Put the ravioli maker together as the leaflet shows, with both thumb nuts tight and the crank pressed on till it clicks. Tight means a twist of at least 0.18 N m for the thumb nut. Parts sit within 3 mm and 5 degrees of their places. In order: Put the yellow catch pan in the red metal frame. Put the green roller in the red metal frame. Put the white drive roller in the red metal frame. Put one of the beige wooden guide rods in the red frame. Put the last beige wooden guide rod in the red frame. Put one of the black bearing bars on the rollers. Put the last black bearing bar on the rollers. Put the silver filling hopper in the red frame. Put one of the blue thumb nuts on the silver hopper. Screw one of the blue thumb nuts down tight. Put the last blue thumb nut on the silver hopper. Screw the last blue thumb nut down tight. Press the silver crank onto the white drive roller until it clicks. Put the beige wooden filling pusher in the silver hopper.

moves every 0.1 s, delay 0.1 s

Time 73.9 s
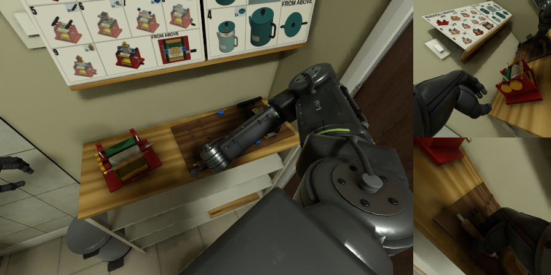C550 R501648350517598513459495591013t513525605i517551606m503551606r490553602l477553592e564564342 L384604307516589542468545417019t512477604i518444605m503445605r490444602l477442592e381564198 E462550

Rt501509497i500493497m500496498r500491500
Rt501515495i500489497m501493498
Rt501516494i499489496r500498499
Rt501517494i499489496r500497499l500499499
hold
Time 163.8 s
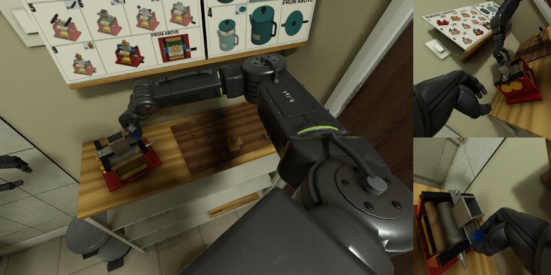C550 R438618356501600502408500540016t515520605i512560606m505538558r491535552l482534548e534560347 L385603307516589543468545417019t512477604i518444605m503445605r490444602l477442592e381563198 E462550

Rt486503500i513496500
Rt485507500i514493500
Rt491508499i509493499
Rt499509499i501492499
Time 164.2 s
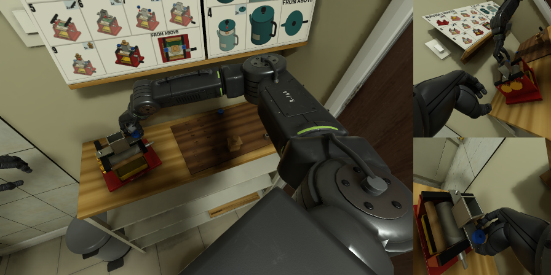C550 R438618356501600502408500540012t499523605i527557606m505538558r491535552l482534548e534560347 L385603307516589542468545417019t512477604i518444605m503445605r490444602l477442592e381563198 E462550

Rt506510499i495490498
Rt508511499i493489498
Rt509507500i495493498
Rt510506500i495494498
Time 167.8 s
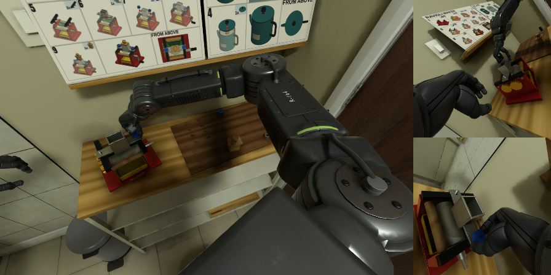C550 R438618356501600502408500540018t514519605i513561606m505538558r491535552l482534548e534560347 L385603307516589543468545417019t512477604i518444605m503445605r490444602l477442592e381563198 E462550

Rt485507500i513493500
Rt492508499i507492499
Rt501510499i499491499
Rt508511499i495489498
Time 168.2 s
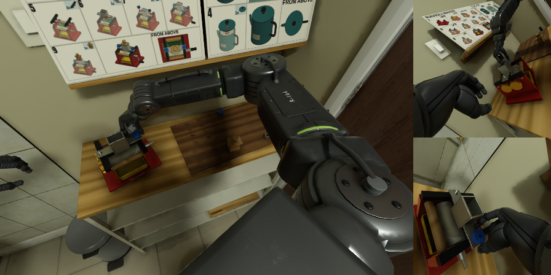C550 R438618356501600502408500540010t498524605i528555606m505538558r491535552l482534548e534560347 L385603307516589542468545417019t512477604i518444605m503445605r490444602l477442592e381563198 E462550

Rt509510499i494490498
Rt509506500i495493498
Rt509506499i494494497
Rt510506499i494494497
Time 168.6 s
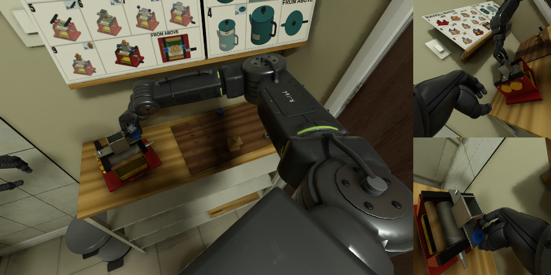C550 R438618356501600502408500540004t500528605i526551606m505538558r491535552l482534548e534560347 L385603307516589542468545417019t512477604i518444605m503445605r490444602l477442592e381563198 E462550

Rt511506498i493494497
Rt511507497i493493497
Rt512508497i494492497
Rt511509497i495491497
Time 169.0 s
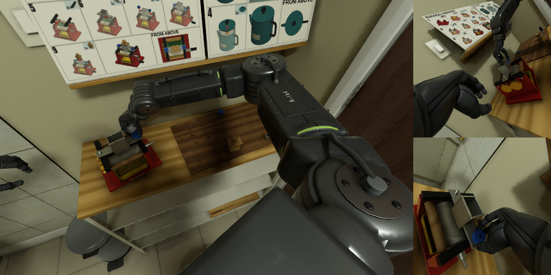C550 R438618356501600502408500540010t505524604i520555605m505538558r491535552l482534548e534560347 L385603307516589542468545417019t512477604i518444605m503445605r490444602l477442592e381563198 E462550

Rt510510497i496490497
Rt508511497
Rt503498500i497502500
Rt502496500i498504500
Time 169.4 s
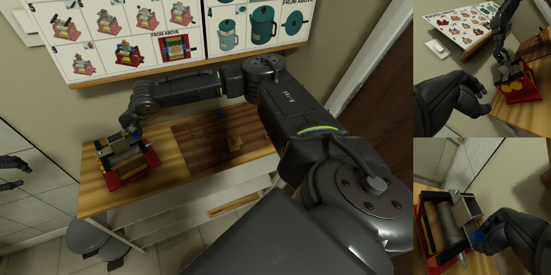C550 R438618356501600502408500540012t513523604i514557605m505538558r491535552l482534548e534560347 L385603307516589542468545417019t512477604i518444605m503445605r490444602l477442592e381563197 E462550

Rt499496500i500504500
Rt493498500i506501500
Rt487502500i513498500
Rt485506500i515494500
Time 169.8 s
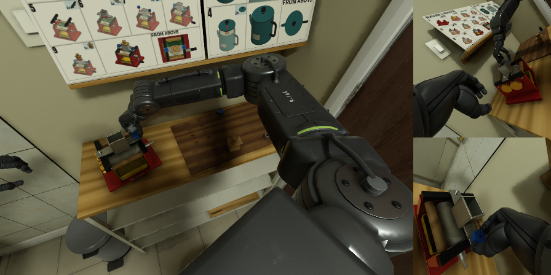C550 R438618356501600502408500540018t512519604i514561605m505538558r491535552l482534548e534560347 L385603307516589543468545417019t512477604i518444605m503445605r490444602l477442592e381563198 E462550

Rt489508500i510493500
Rt498509500i503491499
Rt505511499i496490498
Rt509511498i494489497
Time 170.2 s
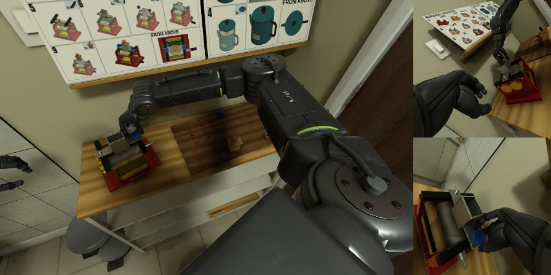C550 R438618356501600502408500540007t498526605i528554605m505538558r491535552l482534548e534560347 L385603307516589542468545417019t512477604i518444605m503445605r490444602l477442592e381563198 E462550

Rt510507499i495493498
Ri495494498
Rt510506499i494494498
Rt510507499i493494498
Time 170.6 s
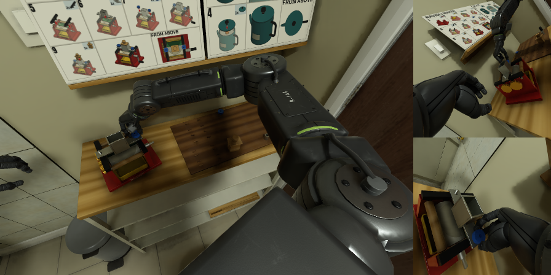C550 R438618356501600502408500540005t501527604i526551605m505538558r491535552l482534548e534560347 L385603307516589542468545417019t512477604i518444605m503445605r490444602l477442592e381563198 E462550

Rt511507498i493494497
Rt512508497i493493497
Rt512509497i494492497
Ri495490497
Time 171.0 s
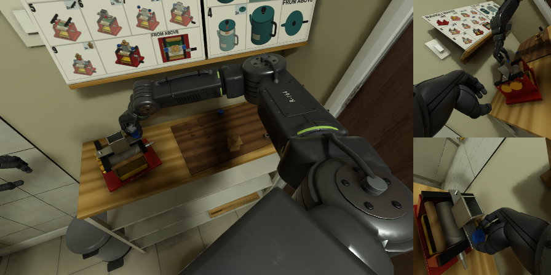C550 R438618356501600502408500540011t507523605i519556605m505538558r491535552l482534548e534560347 L385603307516589542468545417019t512477604i518444605m503445605r490444602l477442592e381563198 E462550

Rt508511497
Rt503500500i497501500
Rt502496500i498504500
Rt501496500i499504500
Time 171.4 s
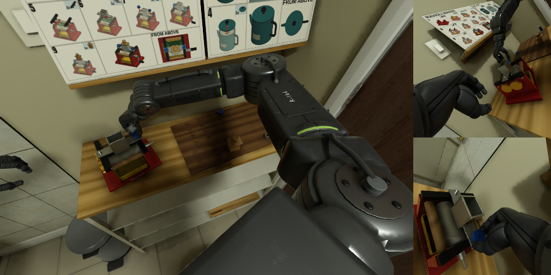C550 R438618356501600502408500540014t514522605i513558606m505538558r491535552l482534548e534560347 L385603307516589542468545417019t512477604i518444605m503445605r490444602l477442592e381563197 E462550

Rt496497500i504502500
Rt489500500i510499500
Rt485505500i515495500
Rt486507500i513493500
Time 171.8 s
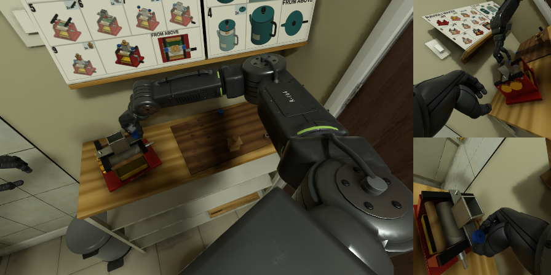C550 R438618356501600502408500540018t510519605i517561606m505538558r491535552l482534548e534560347 L385603307516589543468545417019t512477604i518444605m503445605r490444602l477442592e381563198 E462550

Rt494509499i506492499
Rt503510499i498491498
Rt508511499i493489498
Rt510507500
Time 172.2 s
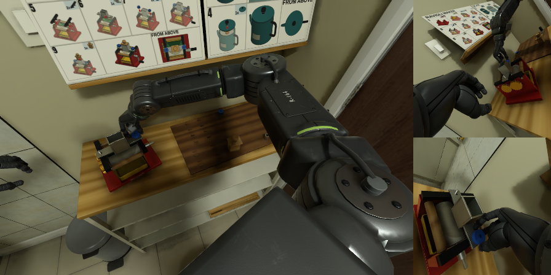C550 R438618356501600502408500540005t499527604i528552605m505538558r491535552l482534548e534560347 L385603307516589542468545417019t512477604i518444605m503445605r490444602l477442592e381563198 E462550

Ri495493498
Rt510506499i495493497
Rt510506498i494493497
Rt511507498i493493497
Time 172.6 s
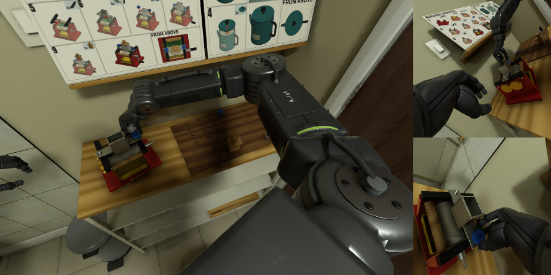C550 R438618356501600502408500540005t501527605i525552606m505538558r491535552l482534548e534560347 L385603307516589542468545417019t512477604i518444605m503445605r490444602l477442592e381563198 E462550

Rt512508498i493493497
Rt512509497i493492497
Rt511510497i494491497
hold
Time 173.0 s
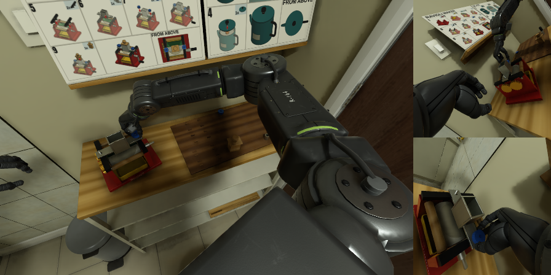C550 R438618356501600502408500540011t508523605i518556606m505538558r491535552l482534548e534560347 L385603307516589542468545417019t512477604i518444605m503445605r490444602l477442592e381563198 E462550

Rt505500500i497499500
Rt503498500i498502500
Rt502496500i498504500
Rt498497499i501503499
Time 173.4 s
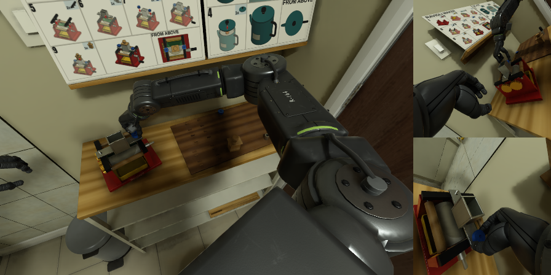C550 R438618356501600502408500540014t514521605i513559606m505538558r491535552l482534548e534560347 L385603307516589543468545417019t512477604i518444605m503445605r490444602l477442592e381563198 E462550

Rt492499499i508500499
Rt486503500i514496500
Rt485507500i515493500
Rt490508500i508493500
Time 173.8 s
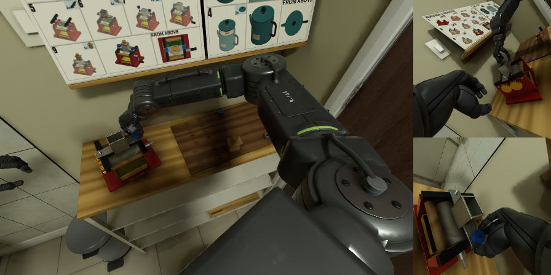C550 R438618356501600502408500540017t507519604i520560605m505538558r491535552l482534548e534560347 L385603307516589542468545417019t512477604i518444605m503445605r490444602l477442592e381563198 E462550

Rt499509500i500492499
Rt506511499i494490498
Rt509511499i494489498
Rt509507499i495493498
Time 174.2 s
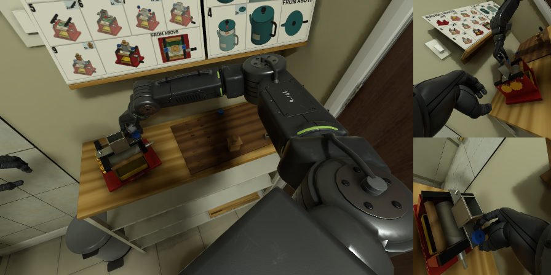C550 R438618356501600502408500540004t499528604i526551605m505538558r491535552l482534548e534560347 L385603307516589542468545417019t512477604i518444605m503445605r490444602l477442592e381563198 E462550

Rt510506500
Rt510506499i494494497
Rt511506498i494494497
Rt511507497i493493497
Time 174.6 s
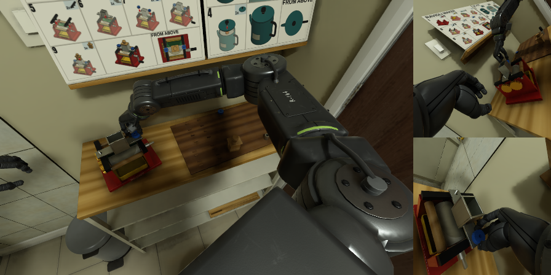C550 R438618356501600502408500540006t502527605i524552605m505538558r491535552l482534548e534560347 L385603307516589542468545417019t512477604i518444605m503445605r490444602l477442592e381563198 E462550

Rt511508497i493492497
Rt511509497i494491497
Rt510510497i495490497
hold
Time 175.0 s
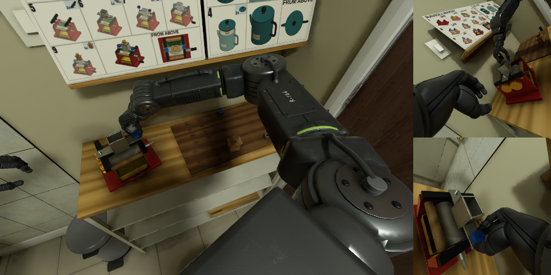C550 R438618356501600502408500540011t509523604i516556605m505538558r491535552l482534548e534560347 L385603307516589542468545417019t512477604i518444605m503445605r490444602l477442592e381563198 E462550

Rt504499500i498501500
Rt502496500i499504500
Rt500495500i500504500
Rt494497500i505502500
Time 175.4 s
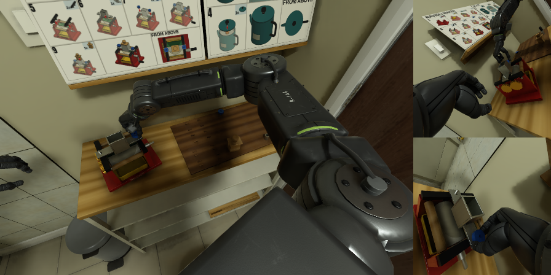C550 R438618356501600502408500540015t515521604i512559605m505538558r491535552l482534548e534560347 L385603307516589542468545417019t512477604i518444605m503445605r490444602l477442592e381563197 E462550

Rt488501500i512499500
Rt485506500i515495500
Rt488508500i511493500
Rt496509499i504492499
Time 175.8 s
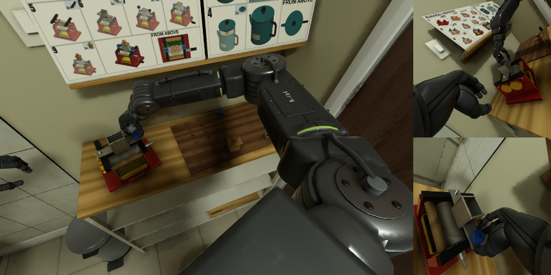C550 R438618356501600502408500540014t501521605i526558606m505538558r491535552l482534548e534560347 L385603307516589542468545417019t512477604i518444605m503445605r490444602l477442592e381563198 E462550

Rt504510499i497490498
Rt508511499i494489498
Rt509507500
Rt509507500i495493498
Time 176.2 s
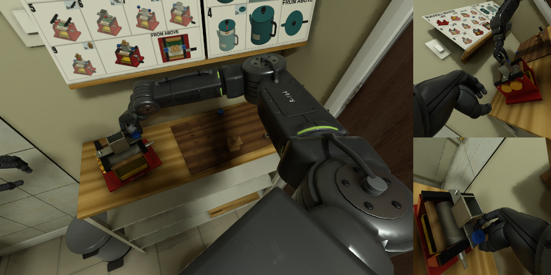C550 R438618356501600502408500540004t500528604i527551605m505538558r491535552l482534548e534560347 L385603307516589542468545417019t512477604i518444605m503445605r490444602l477442592e381563198 E462550

Rt509507499i494494497
Rt510507498i493494497
Rt511507498i493494497
Rt511508497i493493497
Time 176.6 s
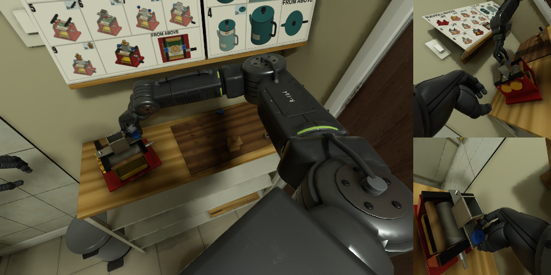C550 R438618356501600502408500540007t502526605i523553605m505538558r491535552l482534548e534560347 L385603307516589543468545417019t512477604i518444605m503445605r490444602l477442592e381563198 E462550

Rt511509497i494492497
Rt510511497i495490497
Rt508511497i496490497
Rt504500500i497500500
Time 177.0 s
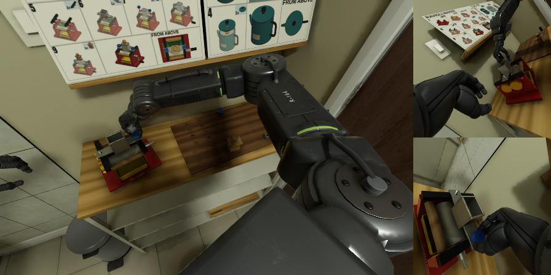C550 R438618356501600502408500540013t512522605i515557605m505538558r491535552l482534548e534560347 L385603307516589542468545417019t512477604i518444605m503445605r490444602l477442592e381563198 E462550

Rt502497500i498503500
Rt501496500i499504500
Rt497497500i503503500
Rt490500500i509500500
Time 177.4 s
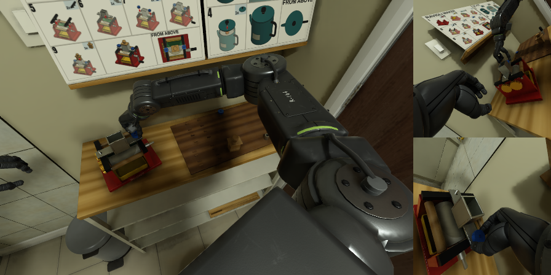C550 R438618356501600502408500540017t515520605i512560606m505538558r491535552l482534548e534560347 L385603307516589542468545417019t512477604i518444605m503445605r490444602l477442592e381563198 E462550

Rt485504500i514496500
Rt485507499i513493499
Rt492508499i507492499
Rt501510499i499491499
